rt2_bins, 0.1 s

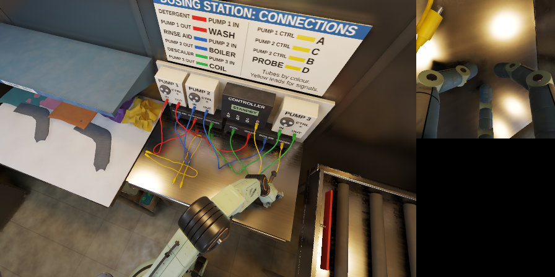R 506 -335 922, 16 -46 -87, -66 -71 25, 26, tips 0 -20 147, 18 10 147, -18 11 147. Base. Camera 199 -141 1909, 44 20 -88, 38 -93 -2

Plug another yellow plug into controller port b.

0 129 129 130 127 127 124 208 128 128 128 128 128 128 128 128 128 128 128 128
